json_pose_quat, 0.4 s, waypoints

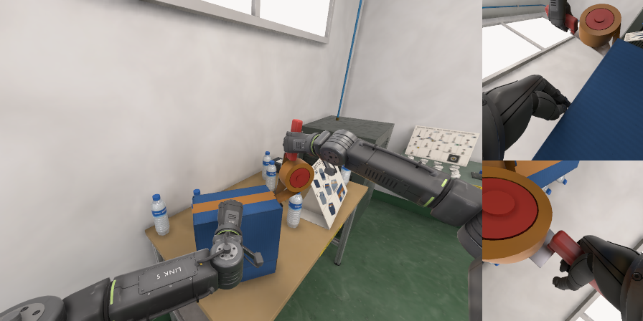R 649 -448 469, 84 -52 -14, 51 85 -12, 0, tips 8 19 104, 19 29 78, 4 24 68, -7 21 69, -17 28 73. L 580 -200 304, 79 -16 -59, -48 42 -77, 0, tips 10 -42 101, 18 -44 106, 3 -46 107, -11 -38 102, -23 -40 92. Base. Head -23 24. Camera 136 -39 683, 84 -36 -40, -39 -92 0
{"right": {"position": [0.649, -0.448, 0.469], "rotation": [0.618, 0.164, 0.737, -0.217], "gripper": 0.000, "thumb": [0.008, 0.019, 0.104], "index": [0.019, 0.029, 0.078], "middle": [0.004, 0.024, 0.068], "ring": [-0.007, 0.021, 0.069], "little": [-0.017, 0.028, 0.073]}, "left": {"position": [0.580, -0.200, 0.304], "rotation": [0.341, -0.445, 0.771, -0.301], "gripper": 0.000, "thumb": [0.010, -0.042, 0.101], "index": [0.018, -0.044, 0.106], "middle": [0.003, -0.046, 0.107], "ring": [-0.011, -0.038, 0.102], "little": [-0.023, -0.040, 0.092]}, "base": [0.000, 0.000, 0.000], "head": [-0.405, 0.414]}

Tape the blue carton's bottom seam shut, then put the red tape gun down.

{"right": {"position": [0.652, -0.434, 0.505], "rotation": [0.616, 0.155, 0.736, -0.233], "gripper": 0.001, "thumb": [0.009, 0.026, 0.104], "index": [0.019, 0.027, 0.077], "middle": [0.004, 0.025, 0.066], "ring": [-0.007, 0.021, 0.067], "little": [-0.014, 0.025, 0.068]}, "left": {"position": [0.581, -0.201, 0.298], "rotation": [0.338, -0.445, 0.774, -0.298], "thumb": [0.013, -0.042, 0.102], "index": [0.018, -0.038, 0.104], "middle": [0.003, -0.039, 0.104]}}
